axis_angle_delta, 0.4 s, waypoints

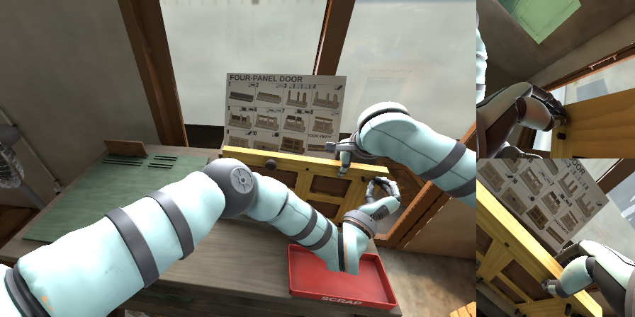R 567 -132 1094, 0 1 -100, 100 0 0, 17, tips 13 22 104, 20 52 106, 5 52 105. L 539 -213 1086, 100 0 0, 0 84 -54, 1, tips 13 -33 105, 20 -46 105, 5 -46 106. Base. Head 14 36. Camera 109 20 1459, 75 20 -63, 25 -97 -2

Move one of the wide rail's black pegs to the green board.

right position: 0.0 0.0 0.0; rotation: -0.78 0.03 -0.62 0.1; gripper: 0.2; thumb: 0.2 1.8 -0.6; index: -0.1 -0.8 -0.2; middle: -0.1 -0.9 -0.4
left position: -3.6 0.0 0.0; gripper: 0.0; thumb: 0.1 -0.5 -0.1; index: -0.1 0.1 -0.1; middle: 0.0 0.2 -0.1
base: 0.0 0.0 0.0
